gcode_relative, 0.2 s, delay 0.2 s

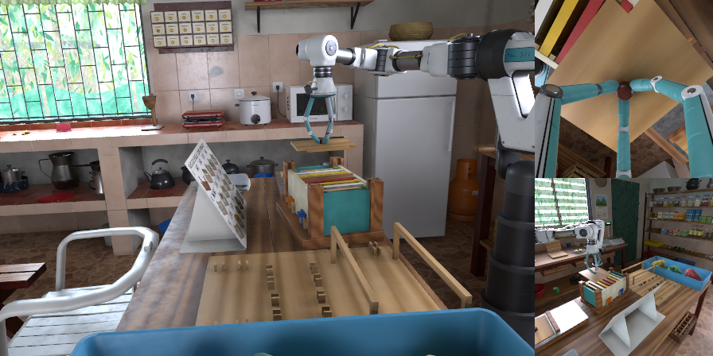R 352 -472 265, 0 -1 -100, -7 -100 1, 16, tips 0 -14 199, 13 8 199, -13 7 198. Base. Camera 1018 672 496, -36 -90 -26, -92 38 -4

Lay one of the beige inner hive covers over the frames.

G91 G1 X11.0 Y35.5 Z-13.7 A0.2 B-0.1 C1.2 S1.2
